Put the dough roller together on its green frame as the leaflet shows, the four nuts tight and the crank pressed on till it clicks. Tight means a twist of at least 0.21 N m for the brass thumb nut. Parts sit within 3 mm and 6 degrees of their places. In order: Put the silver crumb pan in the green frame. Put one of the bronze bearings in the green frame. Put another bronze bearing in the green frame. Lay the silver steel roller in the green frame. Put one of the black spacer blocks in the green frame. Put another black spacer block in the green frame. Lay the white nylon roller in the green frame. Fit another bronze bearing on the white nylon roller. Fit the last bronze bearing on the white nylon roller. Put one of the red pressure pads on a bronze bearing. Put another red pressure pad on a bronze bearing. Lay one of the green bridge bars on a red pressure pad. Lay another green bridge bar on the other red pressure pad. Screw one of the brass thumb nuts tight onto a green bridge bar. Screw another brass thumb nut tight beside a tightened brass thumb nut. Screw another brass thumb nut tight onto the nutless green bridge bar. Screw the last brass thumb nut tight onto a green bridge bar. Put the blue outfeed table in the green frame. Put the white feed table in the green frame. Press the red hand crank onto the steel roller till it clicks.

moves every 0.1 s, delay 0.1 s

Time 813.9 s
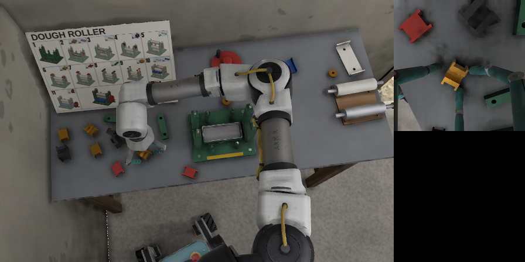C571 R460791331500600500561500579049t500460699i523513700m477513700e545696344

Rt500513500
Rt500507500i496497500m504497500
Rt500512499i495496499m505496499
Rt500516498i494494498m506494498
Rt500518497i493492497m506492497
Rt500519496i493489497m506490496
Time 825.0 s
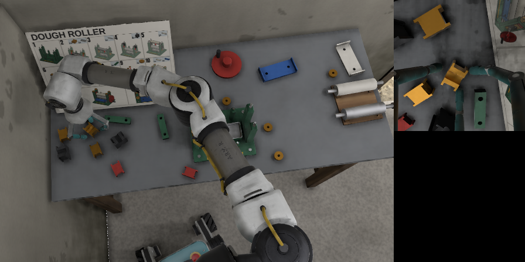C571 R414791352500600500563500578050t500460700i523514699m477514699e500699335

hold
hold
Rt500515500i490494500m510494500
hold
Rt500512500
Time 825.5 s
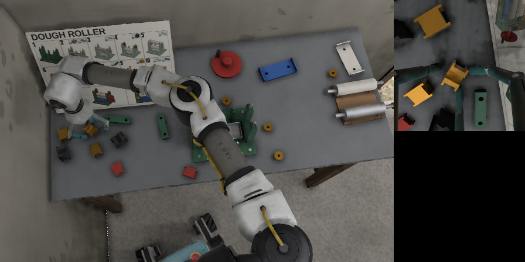C571 R414791351500600500563500578037t500468700i519511700m482511699e500699335

Rt500507499i495496499m504496500
Rt500511499i494494499m505494500
Rt500514498i493492499m506492500
Rt500518497i492491498m507491499
Rt500520495i492489496m507489497
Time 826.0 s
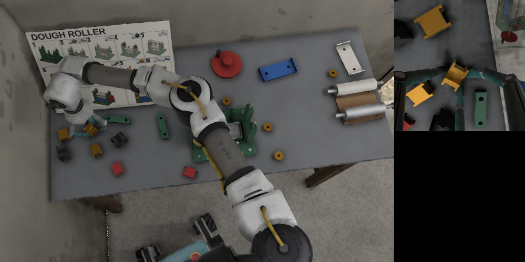C571 R414791351500600500563500578028t500472701i514510701m486510701e500699335

Rt500522494i492488495m507488495
hold
hold
hold
R500487499
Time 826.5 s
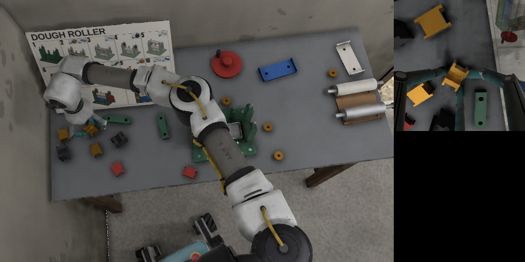C571 R414791351500600500563500578027t500473701i513510700m487510700e500699335

R501474498
R506454498
R515442498500502500500
R532438499500505500500
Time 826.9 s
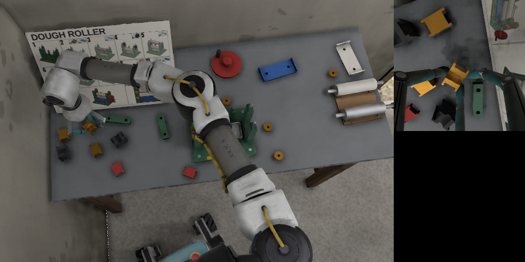C571 R416779351500600500563500578027t500473701i513510700m487510700e504692338

R549443498500507500500
R563454497500509499500
R571463496499511499500e570478515
R574471495499512499500e572482511
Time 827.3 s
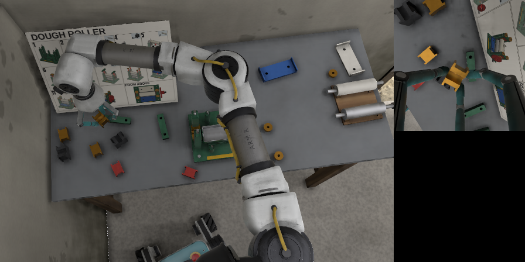C571 R435762351499600501570500571027t500473701i513510700m487510700e524683344

R575475495499513499500
R575477495499514499500
R574475496499514499500
R576474497500515499500
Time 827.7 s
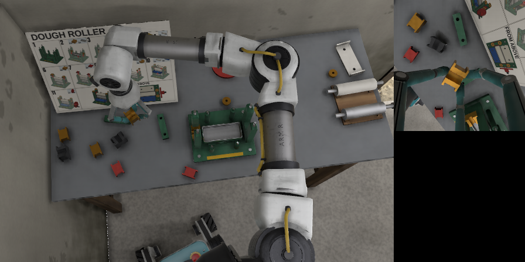C571 R461754350499600501581500559027t500473701i513510700m487510700e550678345

R578475498500515499500
R579475499499515499500
R577476499499514499500e573491474
R577475499499514499500
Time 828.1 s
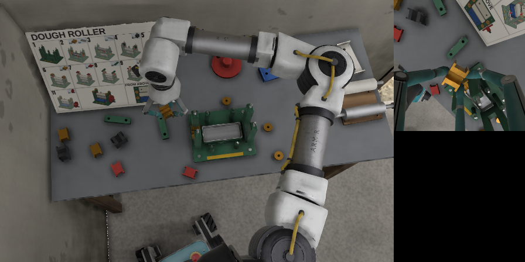C571 R488746350500600501590500544027t500473701i512510700m487510700e576675339

R576474499500514499500
R576474497500514499500
R576474498500513499500
R576476499500512499500
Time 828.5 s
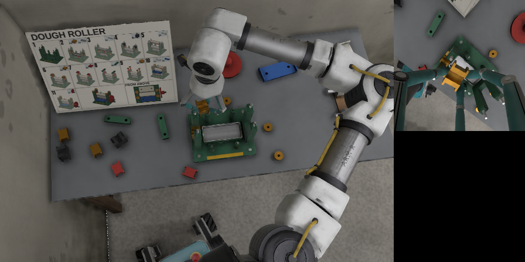C571 R515738350500600501596500529027t500473701i512510700m487510700e600674326

R576480499499511499500
R570497499499510499500
R560515498500509499500
R540530497
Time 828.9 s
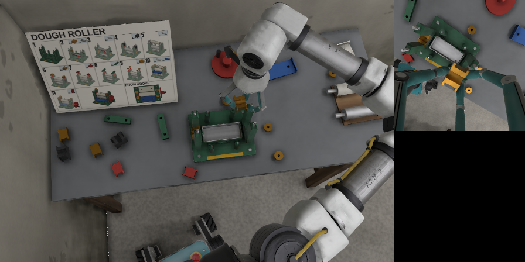C571 R539736350500600501599500516027t500473701i512510700m487510700e617677309

R522535497
R508532497
R502526498
R499520497
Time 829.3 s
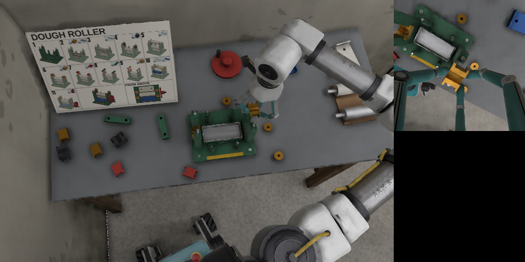C571 R545747350501600501599499514027t500473701i512510700m487510700e621679304

R499517497
R499511497500500500500
hold
hold
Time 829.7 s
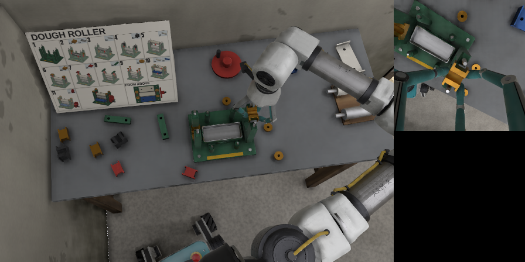C571 R545752349501600501599499514027t500473701i512510700m487510700e621680303

hold
R500500499501500501500
R501502498
R502505498501500501500
R501507497501500501500
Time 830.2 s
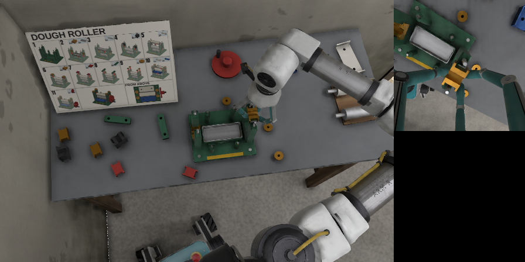C571 R546754349500600502599500514027t500473701i512510700m487510700e621680302

R501508498
R501508498
R501505498
hold
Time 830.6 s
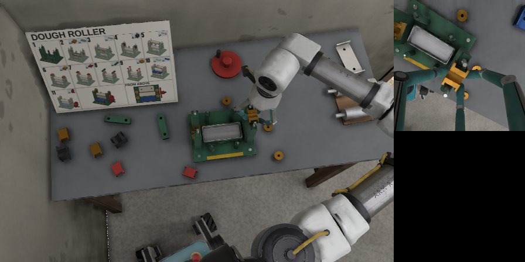C571 R546757349499600502599500514026t500473701i512510700m487510700e622680301

hold
hold
R499511499
R498523500501500499500
R498535500
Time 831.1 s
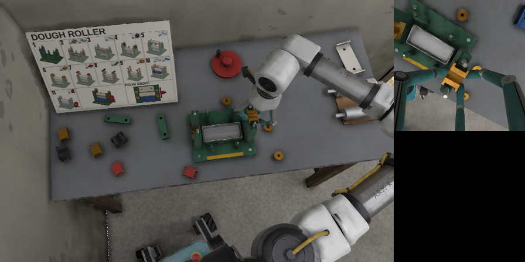C571 R546759349499600502599500514026t500473701i512510700m487510700e622680302

R499539500
R500537498
R500533498
R500525498
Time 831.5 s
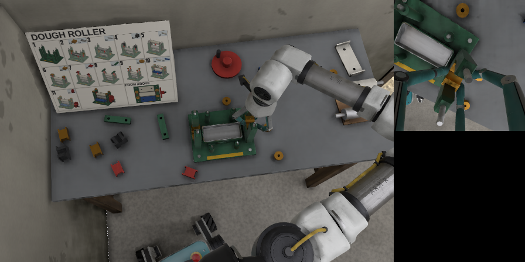C571 R546772349500600503599499514026t500473701i512510700m487510700e621682303

R499518498
hold
R499503499
hold
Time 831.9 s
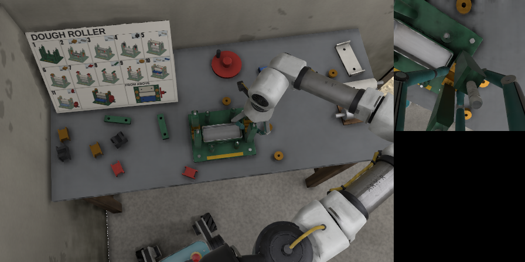C571 R546778349500600503599500514026t500473701i512510700m487510700e620683304

R500499498
hold
hold
Rt500485500i510506500m493504500
Ri511506499m490506500
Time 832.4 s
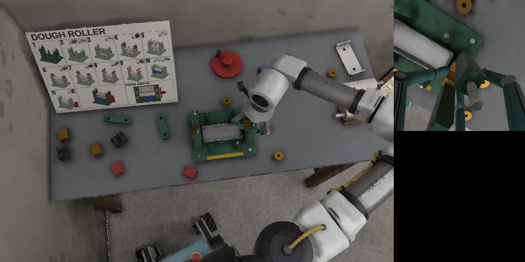C571 R546779349500600503599500514028t500472700i512510699m487510700e620683304

Rt500485500i511507499m487507500
R499499499t500491499i505502500m494503500
Rt500500499i499497501m502498500
Rt500504500i497496501m505496500
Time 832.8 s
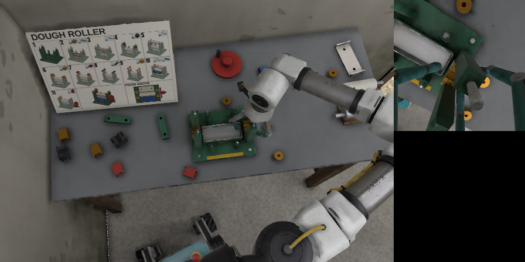C571 R546779349500600503599500514053t500456700i523515699m477515700e620683304

Rt500505500i496496500m504496500
Rt500503500i498498500
hold
hold
R499485499t500506500i509505500m491505500
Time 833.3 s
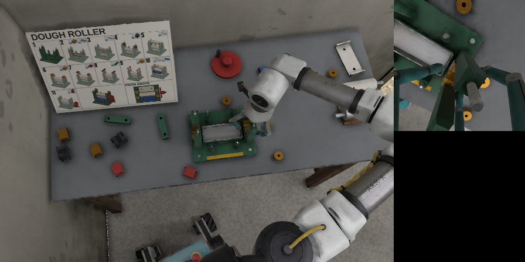C571 R546779349500600503599500514043t500462700i519512700m481511700e620683304

R498469499t500500499i514508500m486508500
R497448498t500493500i517510500m482510500
R498433496t500489500i513507500m487507500
R502424497500501500500
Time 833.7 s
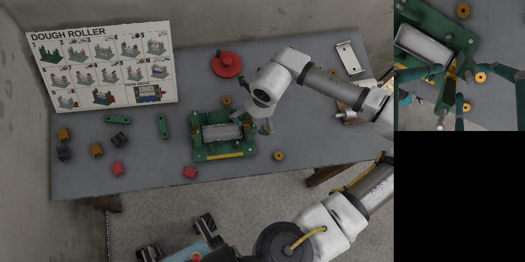C571 R545764349500600503599500514073t500457700i536522700m463521700e621681302

R510424498499503500500
R529439501499510500500
R549458504499518500500
R565483507499526500500
